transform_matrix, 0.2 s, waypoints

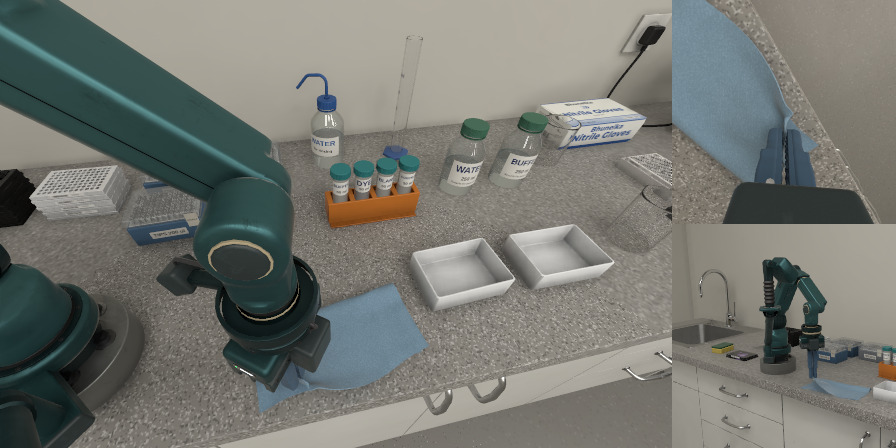R 129 -257 58, -1 0 -100, -99 -15 1, 3. Camera 67 -356 407, 58 38 -72, 55 -83 0
matrix: 0.153 -0.988 -0.006 0.129 -0.988 -0.153 0.000 -0.257 -0.001 0.006 -1.000 0.058; gripper: 0.003

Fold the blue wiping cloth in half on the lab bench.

matrix: 0.105 -0.994 -0.006 0.120 -0.994 -0.105 0.001 -0.242 -0.001 0.006 -1.000 0.035; gripper: 0.005
